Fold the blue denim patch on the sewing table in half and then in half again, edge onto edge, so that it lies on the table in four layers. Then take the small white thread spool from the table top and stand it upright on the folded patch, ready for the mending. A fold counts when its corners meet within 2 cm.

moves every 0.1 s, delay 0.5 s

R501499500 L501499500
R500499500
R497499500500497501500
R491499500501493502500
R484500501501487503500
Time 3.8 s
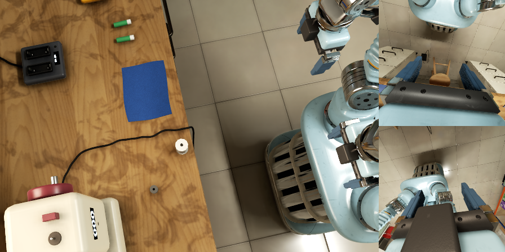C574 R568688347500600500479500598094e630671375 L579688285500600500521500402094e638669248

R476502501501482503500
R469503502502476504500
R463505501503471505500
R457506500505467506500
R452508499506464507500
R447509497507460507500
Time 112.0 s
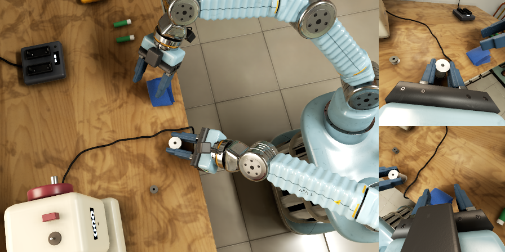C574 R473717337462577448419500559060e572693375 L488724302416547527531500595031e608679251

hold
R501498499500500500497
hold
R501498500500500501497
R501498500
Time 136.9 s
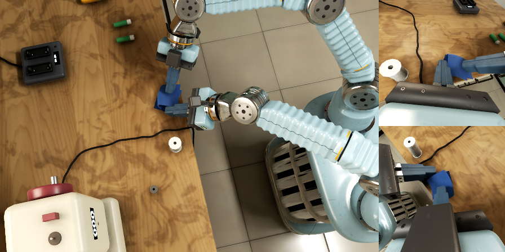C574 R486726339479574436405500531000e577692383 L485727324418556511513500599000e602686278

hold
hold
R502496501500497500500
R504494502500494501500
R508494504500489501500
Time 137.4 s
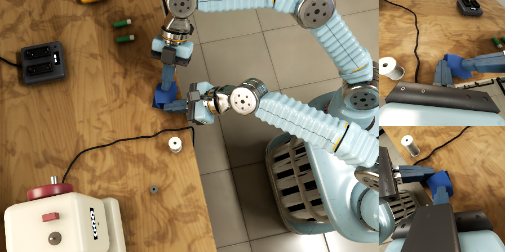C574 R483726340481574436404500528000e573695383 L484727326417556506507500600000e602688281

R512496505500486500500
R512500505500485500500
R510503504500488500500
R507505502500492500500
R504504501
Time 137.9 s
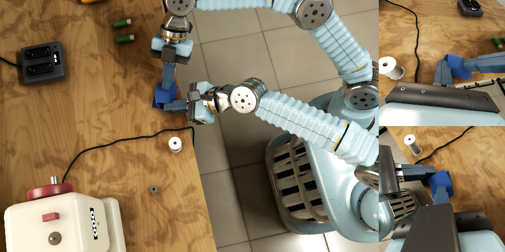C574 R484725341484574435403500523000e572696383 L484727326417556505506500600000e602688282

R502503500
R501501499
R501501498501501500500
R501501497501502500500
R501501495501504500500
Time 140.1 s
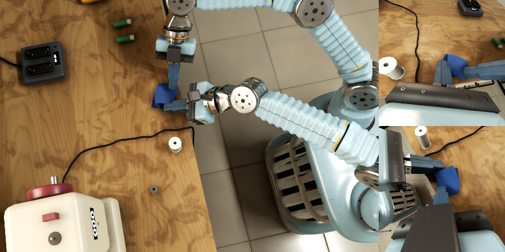C574 R488727341491574434401499513000e573696384 L484727326417556505506500600000e602688281

L521487456501511501500
L518493455500510501500
L514497461500507501500
L510499472500505501500
L506500485
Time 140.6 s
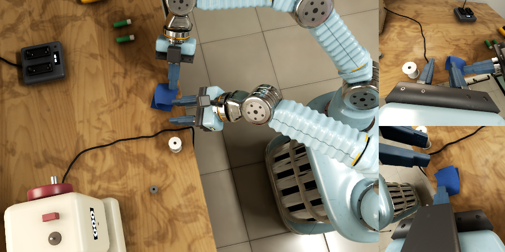C574 R488727341490574434401499513000e573696384 L490716319417555512515500599045e608680271

hold
hold
hold
hold
hold
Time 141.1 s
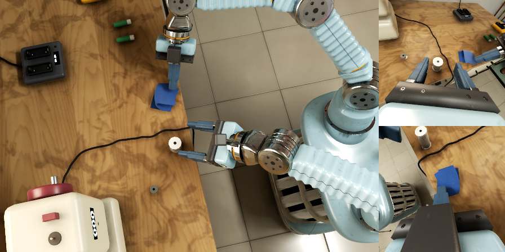C574 R488727341490574434401499513000e573696384 L497712302419553523528500596063e617674251

L500499498
hold
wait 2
R500497499500500499500 L498503500
R499492498 L494508501
R494486496500503499500 L491512502
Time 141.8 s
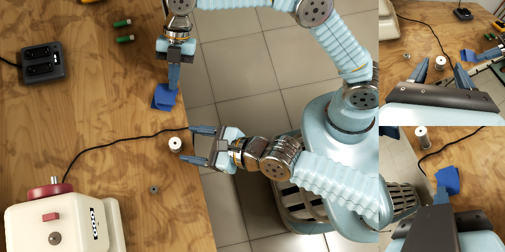C574 R488727341490574434401499513000e573696384 L498713299419553525529500596063e617674249

R489481493500506499500 L490512503
R483484490500508500500 L489512503
R479491487500508500500 L488512503
R481498487500507501500 L488512503
R485503488500506500500 L488511503
R492507492 L491509502
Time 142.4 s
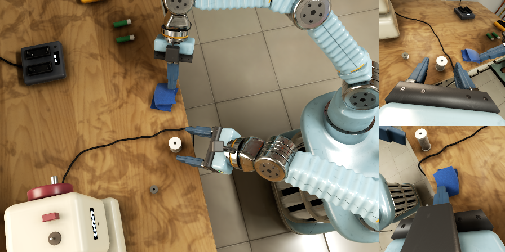C574 R487725340491574434401500514000e571697383 L495716299419553525529500596063e615675250

R496509494 L493505502
R499510497 L497502501
R500508498
hold
hold
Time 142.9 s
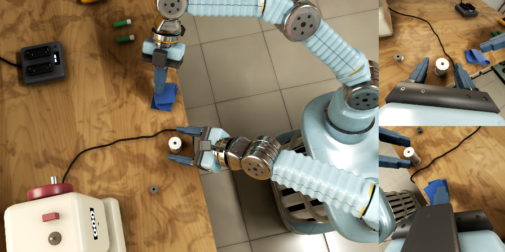C574 R479722336484574435403501525000e565700376 L490722301419553525529500596063e609678253

hold
L501499499500500500497
hold
L501498499500500500497
hold
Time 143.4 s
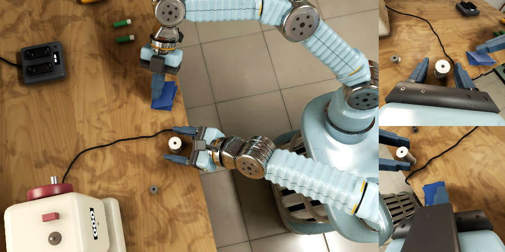C574 R477726334483574435404501527000e565700377 L487724302419553525529500596063e607679254

L501498500500500500497
hold
L501498500500500500497
hold
L501498499500500500497
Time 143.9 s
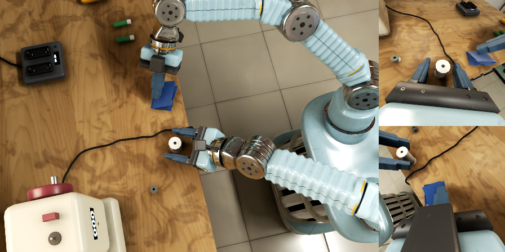C574 R477726334483574435404501527000e565700377 L487724302419553525529500596056e607679254

hold
L501499499501500500497
hold
L501499500500500500497
L501498500
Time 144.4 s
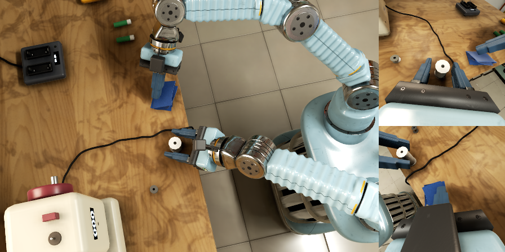C574 R477726334483574435404501527000e565700377 L487724302419553525529500596047e607679254

L501498500500500500497
hold
L501498499500500500497
hold
L501498499500500500497
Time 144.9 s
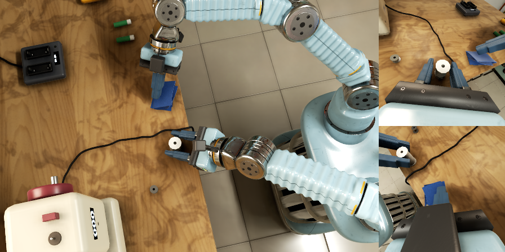C574 R477726334483574435404501527000e565700377 L487724302419553525529500596041e607679254

hold
L501499499500500500497
hold
L501499500500500500497
hold
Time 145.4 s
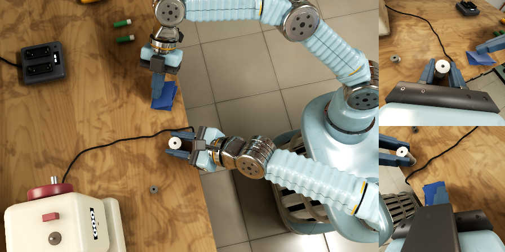C574 R477726334483574435404501527000e565700377 L487724302419553525529500596032e607679254

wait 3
R501498500501501501500 L501492500500502500500
R500496500 L500485502500504500500
R499496501 L499473507500508501500
R497497501 L498466516500512501500e484512479
R498500501 L496467526500515500500e474519481
R499502500 L494474534501516500500e466525488
R500503500 L492485539501516500500e464528499
R500502500 L491494542501516501500e464530508
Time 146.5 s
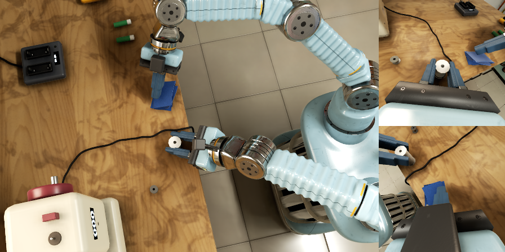C574 R477726334481574436404500528000e566700377 L487722302420554526531500595031e606679252

L491503543500516501500e464534514
R501502500501500500500 L491507542500516501500
L493508533501513500500
L495506523501509500500
L498503512501505500500
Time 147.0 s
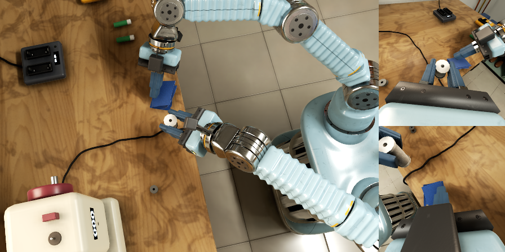C574 R476726335481574436404500528000e565701377 L485710315428554543551500586031e595687247

hold
hold
hold
hold
hold
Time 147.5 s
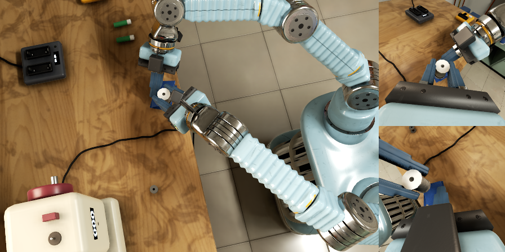C574 R476726335481574436404500528000e565701376 L482713331438554558568500573031e582701254

L501503500
L502507500
L502511500
L502510500
L501510500
L500509500
L500507500
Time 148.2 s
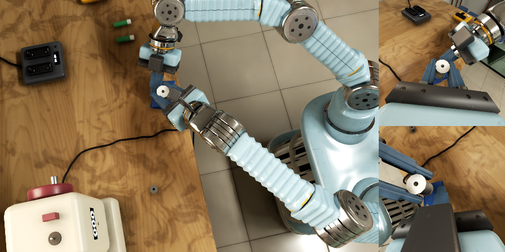C574 R476726335481574436404500528000e565701376 L481714333440553560570499571031e581702255

L501505500
hold
hold
hold
hold
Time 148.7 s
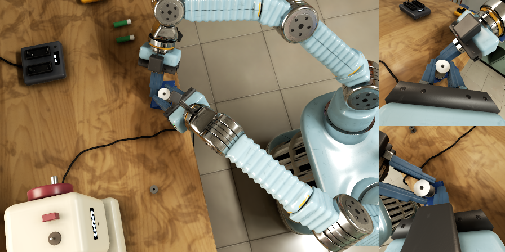C574 R476726335481574436404500528000e565701376 L481719334440553560570499571031e581702253

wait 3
L501499500
L501500500
L501501500
L501501499
L501501499
L501501500
R501498499500500500500 L501498500
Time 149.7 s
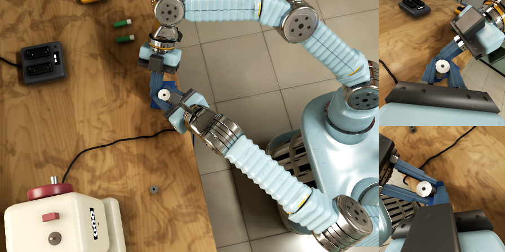C574 R476726335481574436404500528000e565701376 L481721334440553560570499571031e581703252

hold
R501499499
hold
hold
hold
